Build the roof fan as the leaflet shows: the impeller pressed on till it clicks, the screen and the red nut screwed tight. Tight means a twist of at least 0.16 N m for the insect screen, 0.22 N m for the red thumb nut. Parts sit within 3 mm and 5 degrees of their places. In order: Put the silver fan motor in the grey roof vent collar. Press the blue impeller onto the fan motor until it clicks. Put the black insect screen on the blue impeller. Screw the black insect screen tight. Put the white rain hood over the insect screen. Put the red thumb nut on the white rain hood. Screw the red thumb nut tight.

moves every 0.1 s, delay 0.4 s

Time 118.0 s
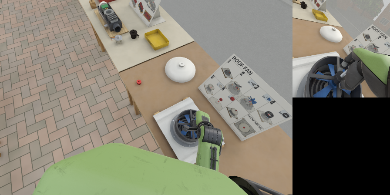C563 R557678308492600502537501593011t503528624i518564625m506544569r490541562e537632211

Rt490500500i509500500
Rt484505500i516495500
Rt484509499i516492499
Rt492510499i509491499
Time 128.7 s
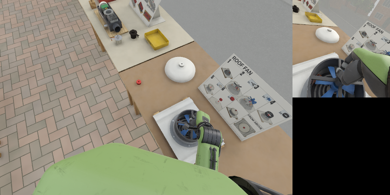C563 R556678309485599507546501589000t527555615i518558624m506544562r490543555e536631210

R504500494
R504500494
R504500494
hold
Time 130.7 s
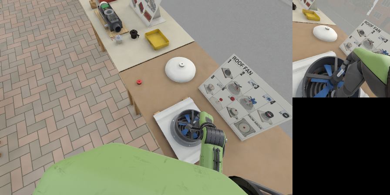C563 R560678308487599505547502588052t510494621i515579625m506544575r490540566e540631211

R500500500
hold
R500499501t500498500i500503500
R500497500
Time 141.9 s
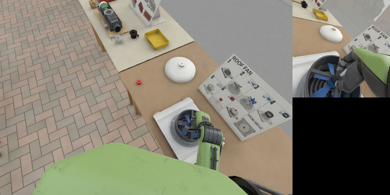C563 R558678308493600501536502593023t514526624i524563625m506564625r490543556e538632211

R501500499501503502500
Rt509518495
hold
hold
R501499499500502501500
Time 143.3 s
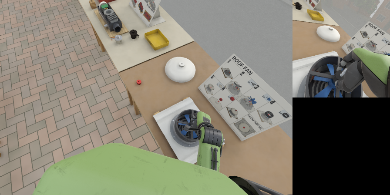C563 R558679308489599504543501590024t515526624i524564625m506565625r490543556e538631210

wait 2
Rt505509498i499495498m500494498
Rt499500500i501500500m500499500
Rt500498500i500501500m500501500
Rt500497500i500503500m500502500
Rt501496500i499504500m500503500
Rt500493500i500510500m500509500r500499502
Rt500493500i500513500m500512500r500499505
Ri500509500m500509500r500498508
hold
Rr500499505
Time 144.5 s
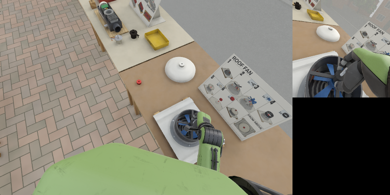C563 R558679307488599504543502590031t515522624i524568625m506568625r490543556e538631210

hold
Rr500500502
hold
hold
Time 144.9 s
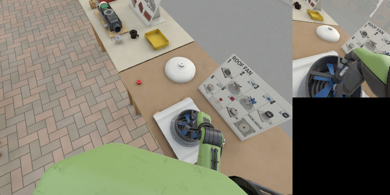C563 R558679307488599504543502590047t515516624i524579625m506578625r490540564e538631210

R500495500499498499500t500495500i500505500m500505500
R500489501498496497500
R499485501498495497500
R499482500499495497500
R498479500499495497500
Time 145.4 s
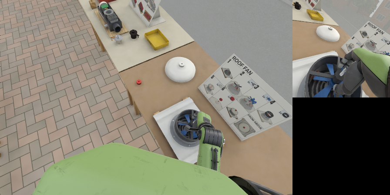C563 R558678307489599503542502591049t515515624i524579625m506579625r490540566e538631210

R498478500498495497500
R499479500498495497500
R499480500499495497500
R499483500499495497500
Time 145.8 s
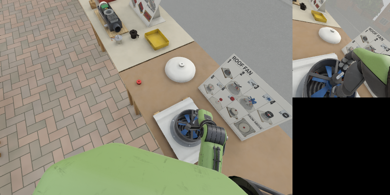C563 R558670308494600501536502593057t514511624i524583625m506583625r490540566e538632212

R499488500499495497500
R499494500499497498500
hold
hold
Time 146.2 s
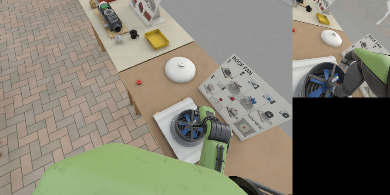C563 R558662307499600499529502596057t514511624i524583625m506583625r490540566e538632214

B501500501
B509500505
B522500512
B537501520
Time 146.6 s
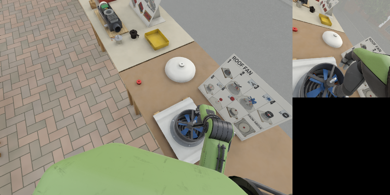C563 R558660307500600498526502597057t514511624i524583625m506583625r490540566e538632215

B549501527
B555501529
B555501529
R499499499 B550501527
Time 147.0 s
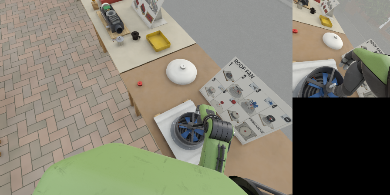C563 R558660308500600498526501597057t514511624i524583625m506583625r490540566e538632217

B539501521
B524500513
B510500504
hold
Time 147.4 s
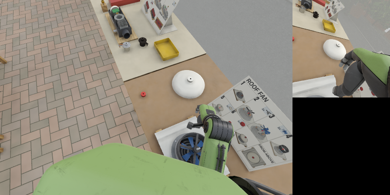C563 R558660307500600497526502596057t514511624i524583625m506583625r490540566e537632210

hold
hold
hold
R502501508
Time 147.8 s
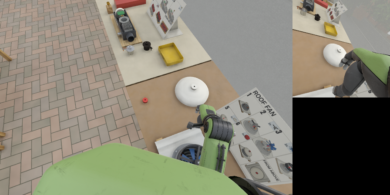C563 R558660307500600497526502596057t514511624i524583625m506583625r490540566e538632214

R503501512
R504501516
R505501520
R506501525
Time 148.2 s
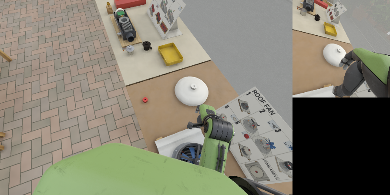C563 R558660308500600498526502596057t514511624i524583625m506583625r490540566e538632215

R506502528500499500500
R506502529
R507501530
R509501531
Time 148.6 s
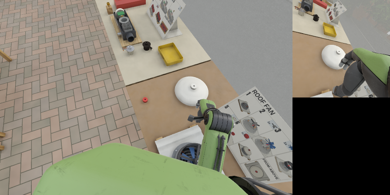C563 R560661317500600498526502597057t514511624i524583625m506583625r490540566e540634225

R509503532
R509504533
R508504535
R508503536
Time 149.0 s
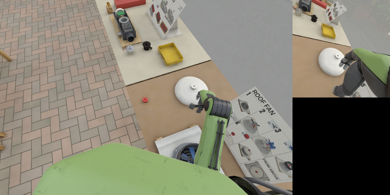C563 R563662330500600497525502597057t514511624i524583625m506583625r490540566e543633238

R509501536
R509500535
R509500534500499499500
R509501532
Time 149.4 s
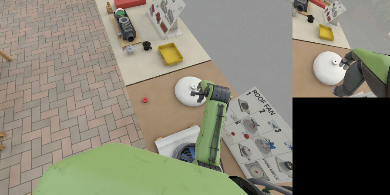C563 R566663345500600497525503597057t514511624i524583625m506583625r490540566e546631251

R508501531
R507502528501500500500
R506502525
R506502523
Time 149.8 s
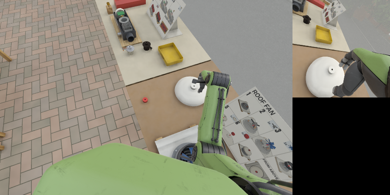C563 R570664360500600497524503597057t514511624i524583625m506583625r490540566e549626266

R506501522
R505501520
R505501516
R503500509
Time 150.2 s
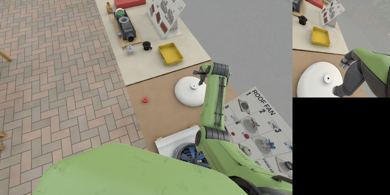C563 R573665371500600497524502597057t514511624i524583625m506583625r490540566e552620276

hold
hold
hold
R500501500
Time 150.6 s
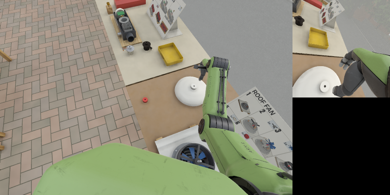C563 R575665378500600498524502597057t514511624i524583625m506583625r490540566e553614283

R500505500e500504500
R500511500e500511500
R500519500e500518500
R500525500e500521501
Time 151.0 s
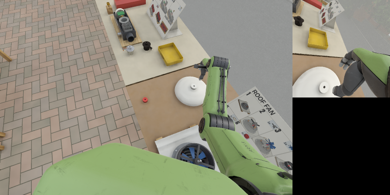C563 R575665378500600498524502597057t514511624i524583625m506583625r490540566e553614283

R500526500e500521501
R500522500e500520500
R500519500e500520500
R500520500e500520500
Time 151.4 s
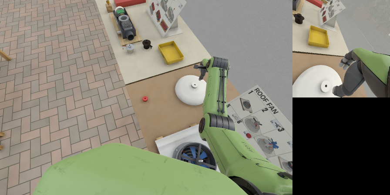C563 R575666378500600498524502597057t514511624i524583625m506583625r490540566e553614283

R500519500e500520500
R500519500e500520500
R500519500e500520500
R500518500e500520500
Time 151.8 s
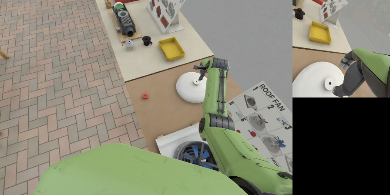C563 R575667378500600498524502597057t514511624i524583625m506583625r490540566e553614283

R500511500e500518500
hold
hold
hold
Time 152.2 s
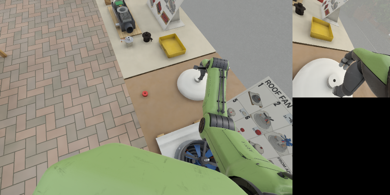C563 R575667378500600498524502597057t514511624i524583625m506583625r490540566e553614283

hold
hold
R500503500t501502500i500498500m500498500
R500506499
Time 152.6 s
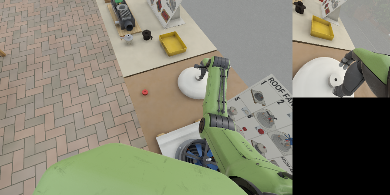C563 R575665378500600498524502597057t514511624i524583625m506583625r490540566e553614283

R499508498
R499510498
R500511499
R500511499
R500509499
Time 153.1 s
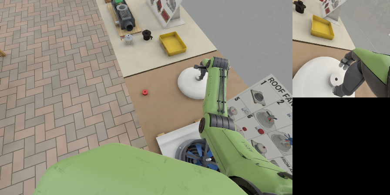C563 R575667378500600498524502597054t515512624i524582625m506582625r490540566e553615282

R500507500
R500503500
hold
hold
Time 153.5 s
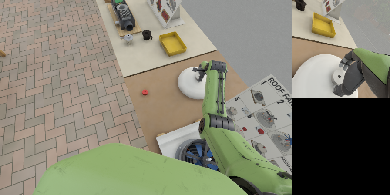C563 R575671377500600498524502597054t515512624i524582625m506581625r490540566e553615282

hold
Rt500505500i500495500m500495500
hold
Ri500495500m500495500
Rt500504500i500495500m500495500
Ri500495500m500496500
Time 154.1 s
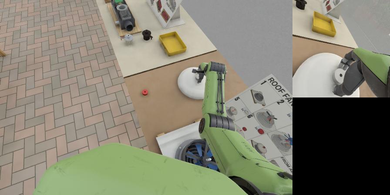C563 R575673377500600498524502597054t515513624i524581625m506581625r490540566e553615283

Rt500503500i500496500m500496500
Rt500503500i500496500m500496500
Rt500503500i500496500m500496500
Rt500503500i500496500m500496500
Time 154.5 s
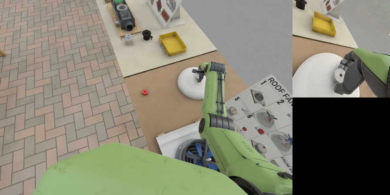C563 R575673377500600498524502597041t515518624i524574625m506574625r490540566e553615283

Rt499500500i500501500m501500500
Rt500508499i499497499m500497499r500500499
Rt501517496i499493498m500493497r500500497
Rt502521495i499490498m499490497
Rr500500497
Rt502520495i499489498m500490497r500500497
hold
Rr500500497
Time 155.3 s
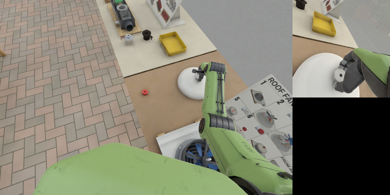C563 R575673377500600498524502597032t515523624i524570625m506570625r490540564e553615283

Rr500500497
hold
Rr500501498
hold
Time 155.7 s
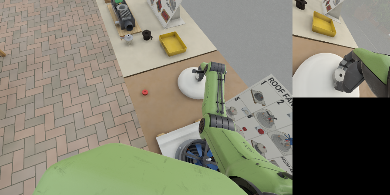C563 R575673377500600498524502597031t515523624i524569625m506569625r490540561e553615283

R500498500
R500493500r500501499e500493501
R500485500e500484501
R500477500e500478501
R500472500r500501499e500478500
